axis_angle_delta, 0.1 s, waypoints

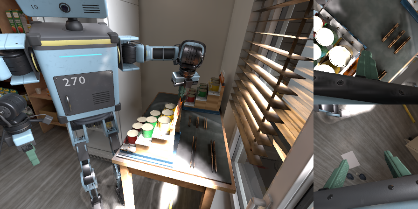R 298 -246 108, 0 1 -100, 97 25 0, 77. L 352 390 250, -30 9 -95, 25 97 1, 0. Base. Camera 891 -49 551, -77 44 -46, 48 87 2

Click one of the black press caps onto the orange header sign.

right position: 0.0 -0.1 0.0
left position: 0.4 -0.2 0.5; rotation: -0.94 -0.33 -0.02 1.0
base: 0.0 0.0 0.0
